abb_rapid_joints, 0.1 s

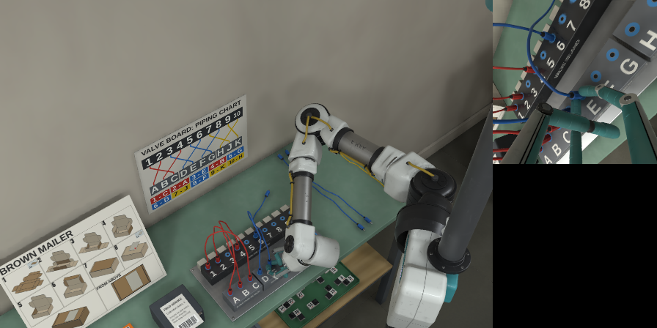R joints 87 34 -116 134 -141 96 135, 414 -154 73, 55 -23 -80, -70 40 -59, 38, tips 0 54 154, 11 7 203, -8 7 202. Torso joints 403. Base. Camera 153 752 1565, 23 -63 -74, -95 -32 -2
MoveAbsJ [87.1,34.2,-115.9,133.9,-141.4,95.7,135.0], vmax, fine, tool0;
g_MoveTo 38.4;
Set_thumb [0.0,53.6,154.2];
Set_index [10.6,6.9,202.9];
Set_middle [-8.1,6.7,202.0];
Set_torso [402.7];
Set_base [0.0,0.0,0.0];

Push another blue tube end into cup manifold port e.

MoveAbsJ [87.0,34.1,-115.9,133.6,-141.5,95.5,135.0], vmax, fine, tool0;
g_MoveTo 36.0;
Set_thumb [0.0,53.7,154.0];
Set_index [2.0,8.5,200.2];
Set_middle [-1.3,8.0,199.3];
Set_base [0.0,-0.2,0.0];
